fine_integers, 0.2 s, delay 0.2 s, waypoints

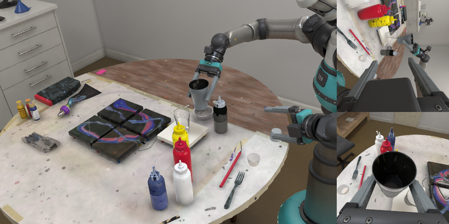R 475 -120 989, 49 64 -59, 80 -60 2, 64. L 301 191 1054, 43 -81 -41, 19 -36 91, 72. Camera 597 1051 1702, 0 -84 -55, -99 8 -11
47501,-12033,98881,-22331,-11233,-11439,6416,30110,19059,105420,19453,4865,3159,7230

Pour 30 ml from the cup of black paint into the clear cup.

48546,-17043,98710,-22406,-11239,-11424,5906,30118,19040,105414,19398,4818,3128,7230
